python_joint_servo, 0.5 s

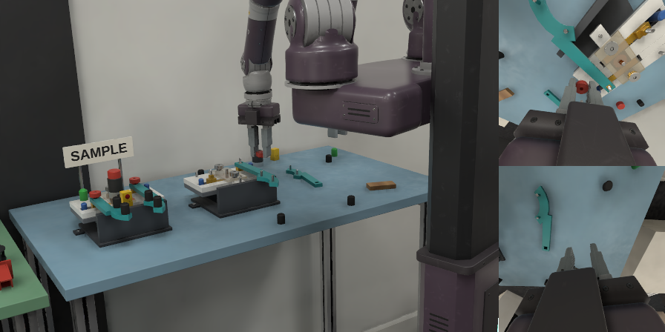R joints 18 38 37 89 -1 16 -17, 414 -305 121, 0 0 -100, -1 -100 0, 32. L joints -30 39 49 59 1 32 138, 442 -31 119, 0 -1 -100, 94 33 0, 23. Torso joints 896. Base. Camera -671 1072 527, 70 -66 -27, -70 -71 -5
right.servo_j([0.315, 0.655, 0.638, 1.560, -0.013, 0.282, -0.292])
right.gripper.move(0.032)
left.servo_j([-0.518, 0.689, 0.851, 1.029, 0.012, 0.565, 2.412])
left.gripper.move(0.023)
torso.move(0.896)
base.move(0.000, 0.000, 0.000)

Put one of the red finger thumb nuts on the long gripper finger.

right.servo_j([0.316, 0.654, 0.639, 1.561, -0.012, 0.281, -0.294])
left.servo_j([-0.443, 0.885, 0.692, 0.846, -0.001, 0.705, 2.812])
left.gripper.move(0.000)
